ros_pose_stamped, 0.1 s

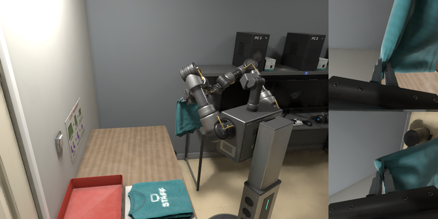R 599 -100 427, 83 0 -56, -56 1 -83, 8. L 601 102 427, 83 0 -55, -55 0 -83, 8. Base. Camera -675 1104 1025, 77 -50 -39, -54 -84 2
right_pose: {position: {x: 0.5986, y: -0.0997, z: 0.4266}, orientation: {x: -0.623, y: 0.625, z: -0.330, w: 0.334}}
right_gripper: {position: 0.0077}
left_pose: {position: {x: 0.6007, y: 0.1021, z: 0.4270}, orientation: {x: -0.625, y: 0.621, z: -0.334, w: 0.335}}
left_gripper: {position: 0.0083}
base: {forward: 0.0000, left: 0.0000, turn_left: 0.000}

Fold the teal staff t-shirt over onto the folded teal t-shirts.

right_pose: {position: {x: 0.5995, y: -0.1001, z: 0.4261}, orientation: {x: -0.622, y: 0.626, z: -0.330, w: 0.334}}
right_gripper: {position: 0.0053}
left_pose: {position: {x: 0.6016, y: 0.1018, z: 0.4267}, orientation: {x: -0.625, y: 0.622, z: -0.333, w: 0.335}}
left_gripper: {position: 0.0058}
base: {forward: -0.0029, left: 0.0000, turn_left: 0.024}
